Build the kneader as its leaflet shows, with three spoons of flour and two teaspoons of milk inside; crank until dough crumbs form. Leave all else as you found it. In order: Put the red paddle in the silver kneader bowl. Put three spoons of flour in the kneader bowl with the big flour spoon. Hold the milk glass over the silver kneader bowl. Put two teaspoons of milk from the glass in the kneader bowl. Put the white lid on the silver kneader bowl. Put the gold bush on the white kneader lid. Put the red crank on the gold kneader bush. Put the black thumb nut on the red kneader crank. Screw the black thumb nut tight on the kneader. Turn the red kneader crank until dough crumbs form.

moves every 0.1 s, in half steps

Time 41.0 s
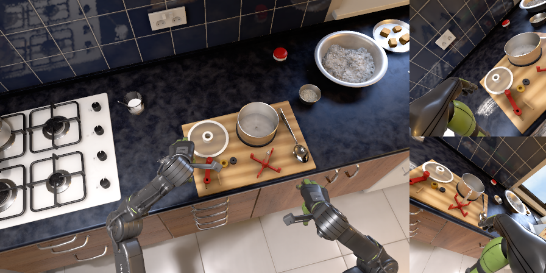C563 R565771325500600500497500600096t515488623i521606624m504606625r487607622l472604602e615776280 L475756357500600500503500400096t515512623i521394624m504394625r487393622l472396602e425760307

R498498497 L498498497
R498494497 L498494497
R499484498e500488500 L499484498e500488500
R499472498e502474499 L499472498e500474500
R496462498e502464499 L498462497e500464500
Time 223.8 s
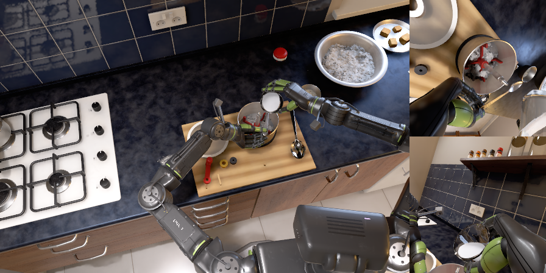C563 R546758415430569520455437563069t515508625i521596627m504588626r487587622l473590608e655733350 L540779396599507509508401485000t515458624i521446625m505446625r488451622l472449609e449758326

R499498496503500500500
R500498493506500498500
R501498494506500498500
R501498494507500500500
hold
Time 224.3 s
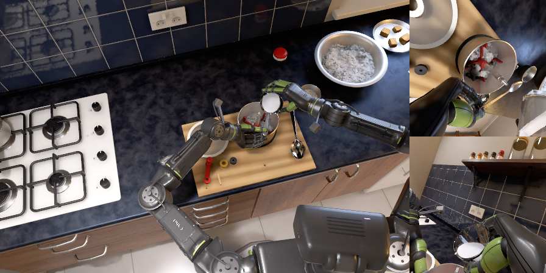C563 R546758414431569523455434560069t515508625i521596627m504588626r487587622l473590608e656736350 L540779396599507509508401485000t515458624i521446625m505446625r488451622l472449609e449758326

R500498497503500500500t502527497m500487499
R500496497503500500500
hold
hold
hold
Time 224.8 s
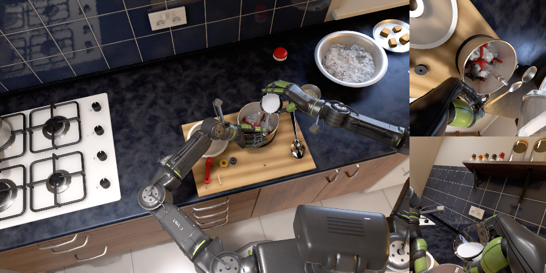C563 R546758414431568524455433559069t516508625i521596627m503588626r487587622l473590608e656738350 L540779396599507509508401485000t515458624i521446625m505446625r488451622l472449609e449758326

hold
R500498497502500499500t500526497
R501498494
hold
hold
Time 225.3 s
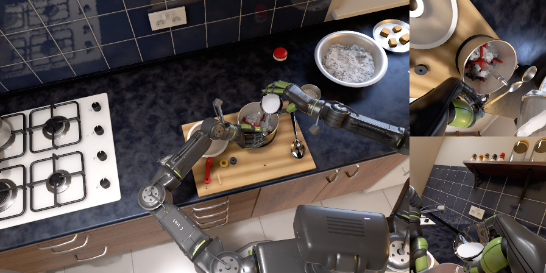C563 R546758414431568524454433559069t516508625i521596627m503588626r487587622l473590608e656738350 L540779396599507509508401485000t515458624i521446625m505446625r488451622l472449609e449758326

hold
hold
hold
hold
R500496497503500500500
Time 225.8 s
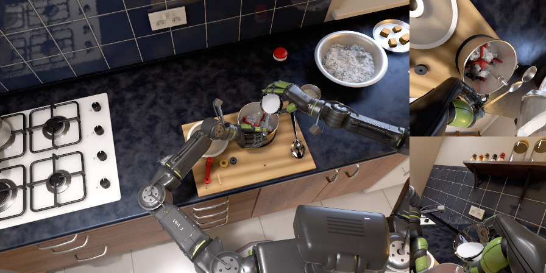C563 R546758414431568524454433559069t516508625i521596627m503588626r487587622l473590608e656738350 L540779396599507509508401485000t515458624i521446625m505446625r488451622l472449609e449758326

R499496496
hold
hold
Rt499526496i500495501m501486498
hold
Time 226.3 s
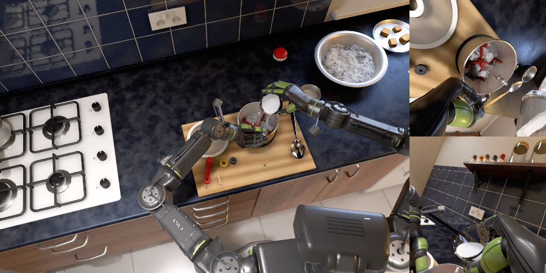C563 R546758413431568525455433558069t515508625i521596627m504588626r487587622l473590608e656739350 L540779396599507509508401485000t515458624i521446625m505446625r488451622l472449609e449758326

hold
hold
hold
R500498497503500500500
R499498496504500499500
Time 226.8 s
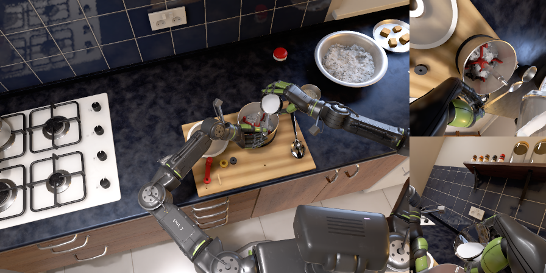C563 R546758413431568525455432558069t515508625i521596627m504588626r487587622l473590608e656740350 L540779396599507509508401485000t515458624i521446625m505446625r488451622l472449609e449758326

hold
hold
hold
hold
hold
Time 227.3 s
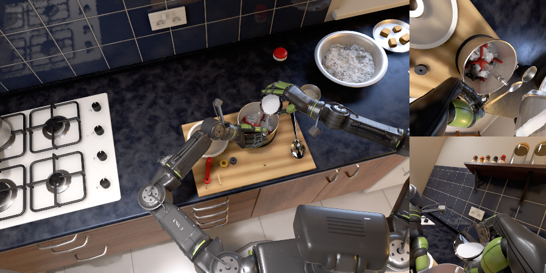C563 R546758413431568526454432557069t515508625i521596627m504588626r487587622l473590608e656740350 L540779396599507509508401485000t515458624i521446625m505446625r488451622l472449609e449758326

hold
R502496496
R502496496503500500500
hold
hold
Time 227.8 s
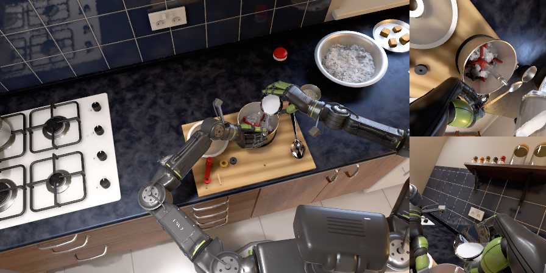C563 R546758413431568526454431557069t515508625i521596627m504588626r487587622l473590608e656741350 L540779396599507509508401485000t515458624i521446625m505446625r488451622l472449609e449758326

hold
hold
Rt501526497r499500500
hold
hold
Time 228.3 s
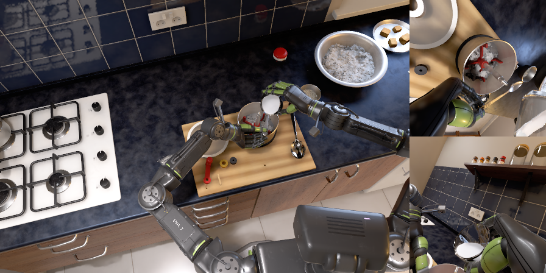C563 R546758413431568526454431557069t515508625i521596627m504588626r487587622l473590608e656741350 L540779396599507509508401485000t515458624i521446625m505446625r488451622l472449609e449758326

R499496496502500499500
hold
hold
hold
hold
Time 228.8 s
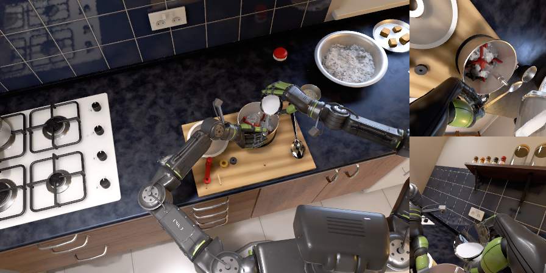C563 R546758413432568527454431556069t515508625i521596627m504588626r487587622l473590608e656741350 L540779396599507509508401485000t515458624i521446625m505446625r488451622l472449609e449758326

R500498497
hold
R500496497503500500500
R500496497
hold
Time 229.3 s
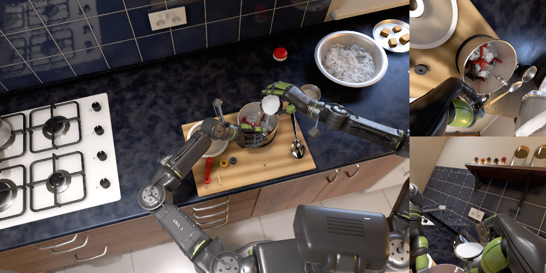C563 R546758413431567527454431556069t515508625i521596627m504588626r487587622l473590608e656742350 L540779396599507509508401485000t515458624i521446625m505446625r488451622l472449609e449758326

hold
hold
hold
hold
R500496497498500501500
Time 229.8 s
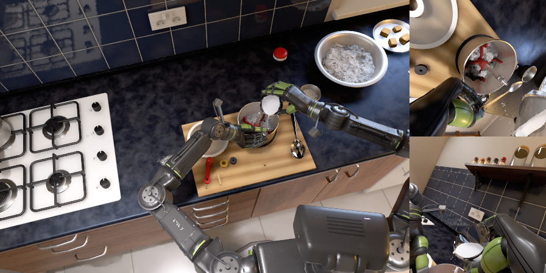C563 R546758413431567527454431556069t515508625i521596627m504588626r487587622l473590608e657742350 L540779396599507509508401485000t515458624i521446625m505446625r488451622l472449609e449758326

R500496500496500501500
R501494502494500499500
R501494502494500499500
R502494499
R500496497498500501500
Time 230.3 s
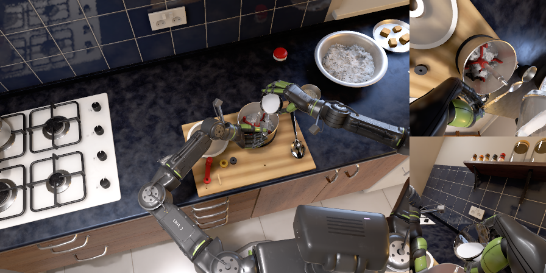C563 R546758414431569524454433559069t515508625i521596627m504588626r487587622l473590608e656738350 L540779396599507509508401485000t515458624i521446625m505446625r488451622l472449609e449758326

hold
hold
hold
hold
hold
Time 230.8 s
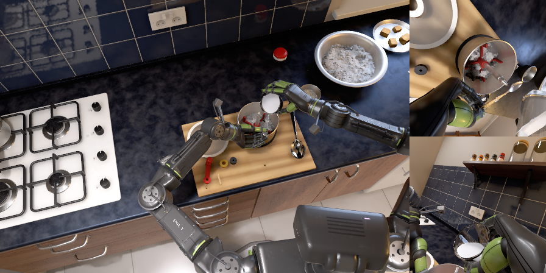C563 R546758414431568524455433559069t515508625i521596627m504588626r487587622l473590608e656738350 L540779396599507509508401485000t515458624i521446625m505446625r488451622l472449609e449758326

hold
hold
hold
L503496488499498498500
L506496478499494498500
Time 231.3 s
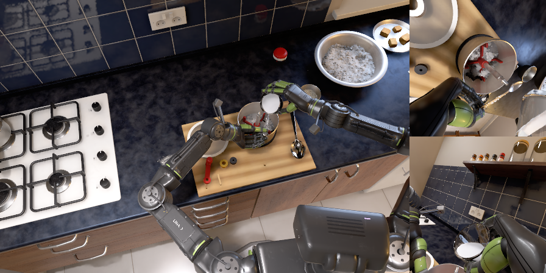C563 R546758414431568524455433559069t515508625i521596627m504588626r487587622l473590608e656738350 L540779395599506510507401486000t515458624i521446625m505446625r488451622l472449609e448758326

R500498497 L507496475500494500500
R502500499500500500500 L507496475500494500500
R502504503498500501500 L509496474499494498500
R502508503 L509496474499494498500e490494490
R505512504497500500500 L507496475499494498500e491492491
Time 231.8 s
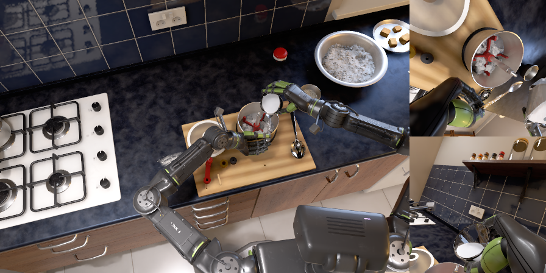C563 R546760415431568523455434560069t515508625i521596627m504588626r487587622l473590608e656739350 L542779389599505516507401487000t515458624i521446625m505446625r488451622l472449609e445757322

R506512505 L504496478e491494491
R505512507 L503496483502498499500
R505514507
R506514508
R507516510
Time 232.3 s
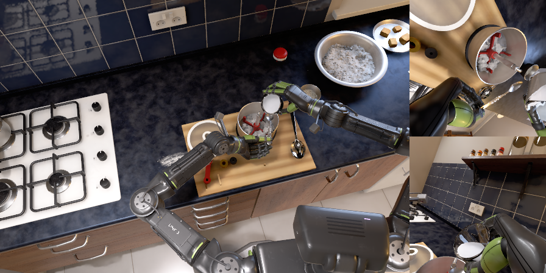C563 R548764417431569523455434560069t515508625i521596627m504588626r487587622l473590608e655740351 L543778386598505518507401487000t515458624i521446625m505446625r488451622l472449609e443756321

R506514508
R506512505
R505510504503500500500 L500498497
R504506502
R503502500504500499500
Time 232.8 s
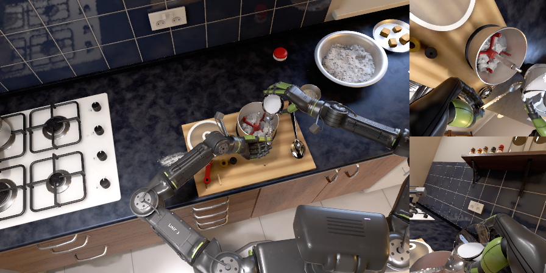C563 R549768419431568523455434560069t515508625i521596627m504588626r487587622l473590608e655743351 L543778386598505518507401487000t515458624i521446625m505446625r488451622l472449609e443756321

R502500499
hold
hold
hold
hold
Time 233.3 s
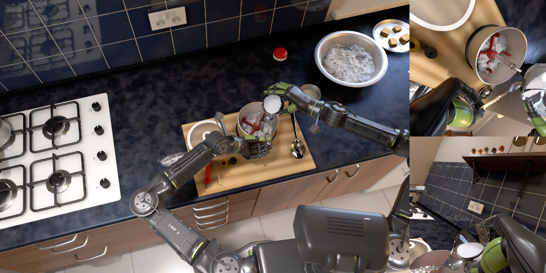C563 R549769420431568524454433559069t515508625i521596627m504588626r487587622l473590608e655744351 L543778386598505518507401487000t515458624i521446625m505446625r488451622l472449609e443756321

hold
Lt502485494i499509496m499505497
hold
hold
R500496497503500500500
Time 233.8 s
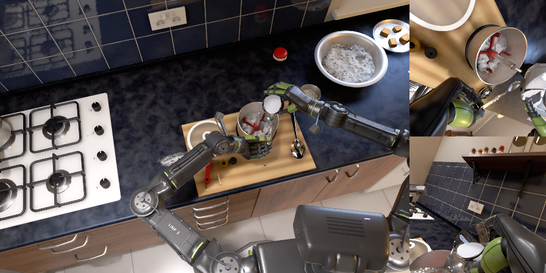C563 R549769420431568524454433559069t515508625i521596627m504588626r487587622l473590608e655744351 L543778386598505518507401487000t515458624i521445625m504446625r488451622l472449609e443756321

R500496497506500501500
R500494497507500500500
R500494497506500498500
R500494497504500499500
R500496497504500499500
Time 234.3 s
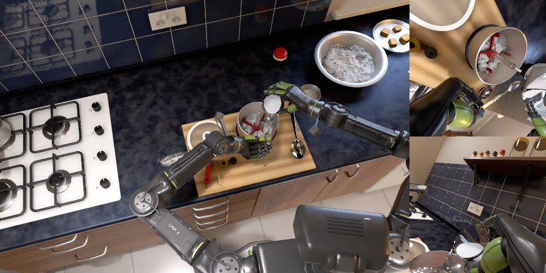C563 R549768420431567527454431556069t515508625i521596627m504588626r487587622l473590608e655746351 L543778386598505518507401487000t515458624i521445625m504446625r488451622l472449609e443756321

Lt501486494i500510496m501504498
hold
hold
Rt502526497i501495501m500486498r501499500
hold
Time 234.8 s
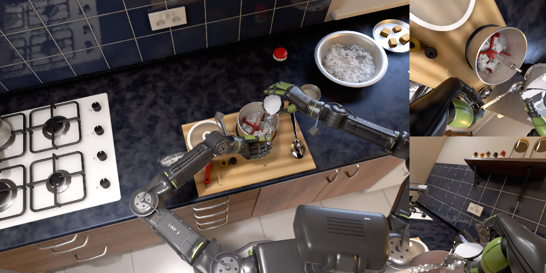C563 R549768420432567528454430555069t515508625i521596627m504588626r487587622l473590608e655747351 L543778386598505518507401487000t515458624i522446625m504446625r488451622l472449609e443756321

hold
hold
hold
hold
hold
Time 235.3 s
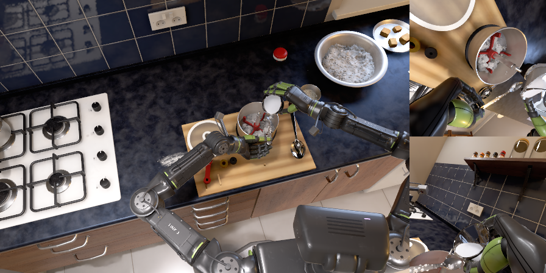C563 R549768420432567528454430555069t516508625i521596627m504588626r487587622l473590608e655747351 L543778386598505518507401487000t515458624i522446625m504446625r488451622l472449609e443756321

hold
hold
R500496497498500501500
R500498497494500502500
R502500499493500500500
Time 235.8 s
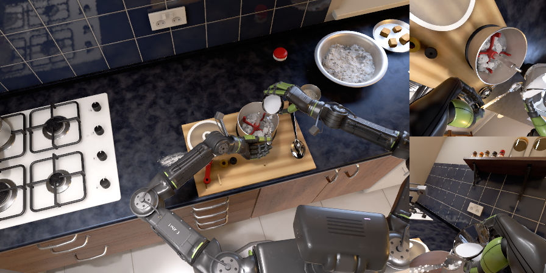C563 R549769420431567526454431556069t516508625i521596627m504588626r487587622l473590608e655746351 L543778386598505518507401487000t515458624i522446625m504446625r488451622l472449609e443756321

R502500499493500500500
Rt500526497r500501500
hold
hold
Rt499526497r500499500
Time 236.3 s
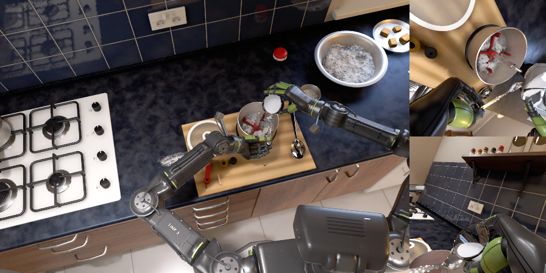C563 R549769420431568524454433559069t516508625i521596627m504588626r487588622l473590608e655744351 L543778386598505518507401487000t515458624i522446625m504446625r488451622l472449609e443756321

hold
hold
hold
hold
hold
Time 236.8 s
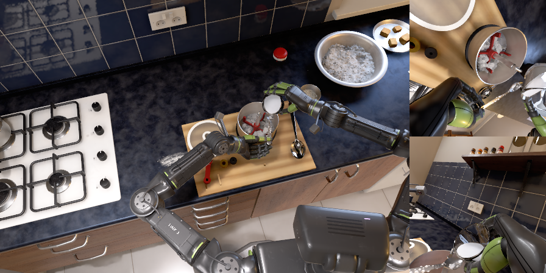C563 R549769420431568524454433559069t515508625i521596627m504588626r487587622l473590608e655744351 L543778386598505518507401487000t515458624i522446625m504446625r488451622l472449609e443756321

hold
hold
hold
R500498500497500500500 L494500495498504501500
R502498503496500501500 L487500492498508501500
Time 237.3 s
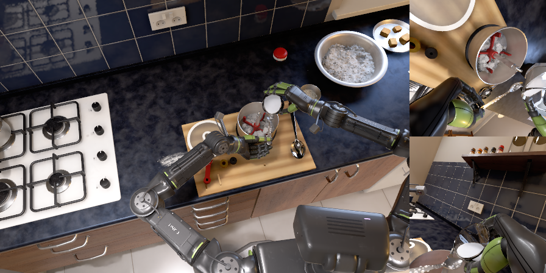C563 R549769420431568523454434559069t515508625i521596627m504588626r487587622l473590608e655743351 L542779386598505517507401488000t515458624i522446625m504446625r488451622l472449609e443756321

R505496507494500502500t501526497 L483500493500510500500
R508496511493500500500 L483500493500510500500
R512494516494500499500 L483500493498510501500
R513492518496500501500 L484500492500510500500
R515490521494500502500 L484500492500510500500
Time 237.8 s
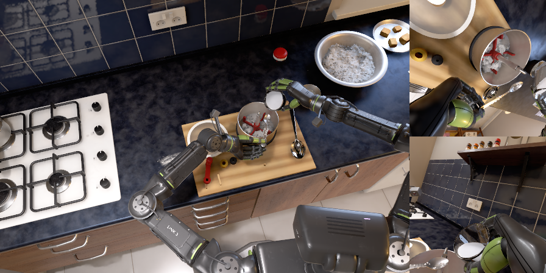C563 R552769424430569519455437563069t515508625i521596627m504588626r487587622l473590608e652736352 L538779384600505507506401488000t515458624i522446625m504446625r488451622l472449609e442758319

R516490523493502500500 L483500493500510503500
R517488524494502499500 L484498494501510509500
R516490523496500501500 L485494496503510518500
R515490521 L486492498504510527500
R516490518 L489492498506510533500
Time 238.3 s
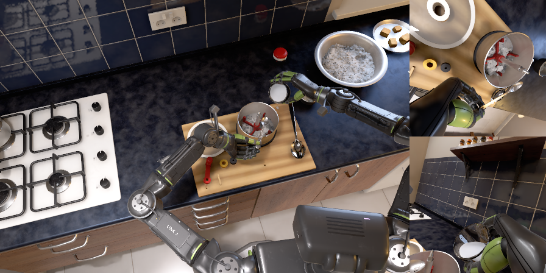C563 R556767431430569516456440566069t515508625i521596627m504588626r487587622l473590608e648728353 L533779383598518498517403485000t515458624i522446625m504446625r488451622l472449609e442754320

R513492515 L490492497507510537500
R510492510 L492490499507508537500
R506492505 L489490498507510537500
R504494502 L489492498507510537500e522458524
L490492497508510539500e526456526
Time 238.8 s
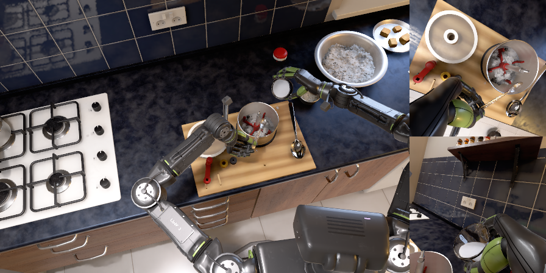C563 R558766434430569516456440566069t515508625i521596627m504588626r487587622l473590608e646727353 L529779383586551492547415476000t515458624i522446625m504446625r488451622l472449609e447744326

R500496497500500500500 L493490497509510540500e527458525
L499490498510512542500
L503490500514512544500
L504492499515512546500
L503492498517512547500
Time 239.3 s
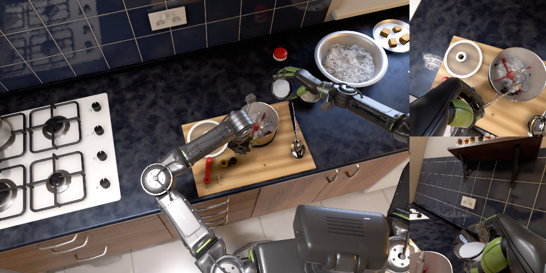C563 R558766434430570516456440566069t515508625i521596627m504588626r487587622l473590608e646727353 L527778383558581492573444460000t515458624i522446625m504446625r488451622l472449609e456733333

L503492498517514547500
Rt502526497i499495501m501485498 L504492499517514547500
L504492499517512547500
L505492497518512546500e556460519
L505496494520512545500e560446511
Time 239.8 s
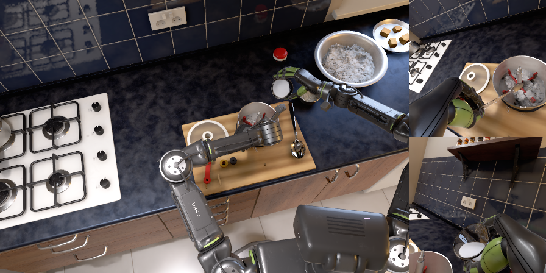C563 R558766434430570516456440567069t516508625i520596627m504588626r487587622l473590608e646727353 L527777384516599503582488445000t515458624i522446625m504446625r488451622l472449609e470722339

L505498494521512544500e568436506
L507498493523512543500e572444505
L505498494524512544500e572464508
L503502493524510544500i498511496m500505498e570484512
L503502493522510541500
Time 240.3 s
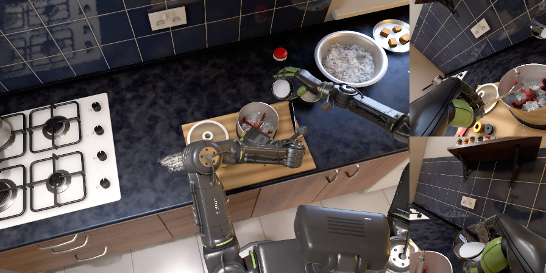C563 R559766434430569516456440567069t516508625i520596627m504588626r487587622l473590608e646727353 L527777384476594526571535439000t515458624i522446625m504446625r488451622l472449609e489710340

L501500494513506525500
L499498496
Rt500526497i501495501m501486498
hold
hold
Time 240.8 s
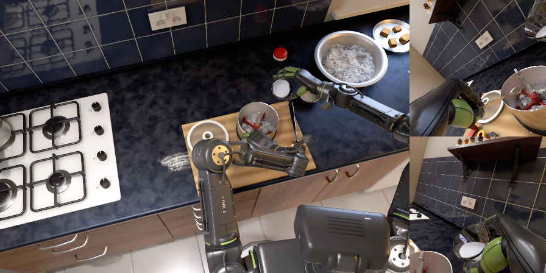C563 R558766434430570516456440566069t516508625i521596627m504588626r487587622l473590608e646727353 L527777384467589532565546439000t515458624i521447625m504446625r488451622l472449609e494710341

hold
hold
hold
hold
hold
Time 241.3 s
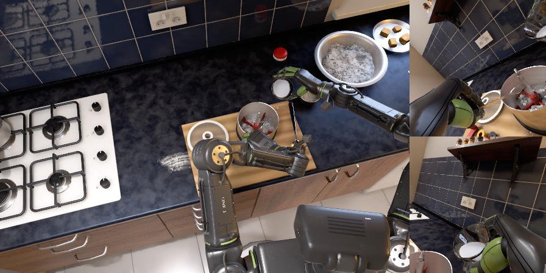C563 R559766434430569516456440566069t516508625i521596627m504588626r487587622l473590608e646727353 L527777384467589532565546439000t515458624i521447625m504446625r488451622l472449609e494710341

hold
hold
hold
hold
L496496501490496480500
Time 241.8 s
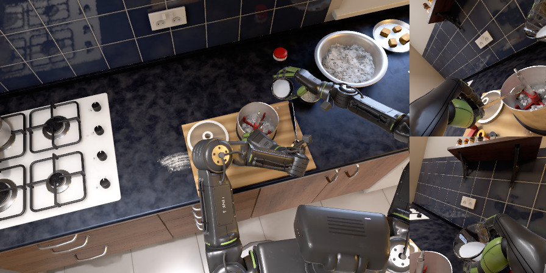C563 R559766434430569516456440567069t516508625i521596627m504588626r487587622l473590608e646727353 L527777384467589532565546439000t515458624i521447625m504446625r488451622l472449609e494710341

L492496503480490458500
L488494504475488451500
L488496501475488451500
L491496501478488452500e434518483
L491498501478488452500
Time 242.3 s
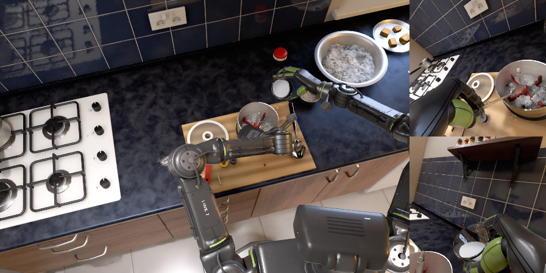C563 R558766434430570516456440566069t516508625i521596627m504588626r487587622l473590608e646727353 L527777384506599509581500442000t515458624i521447625m504446625r488451622l472449609e475713338

R499496496 L493500500479488451500
R497498492 L493502497481486450500
R495498489 L495502496484484450500
R493500487 L497502495484484450500
R491502484497500500500 L498504494484486450500
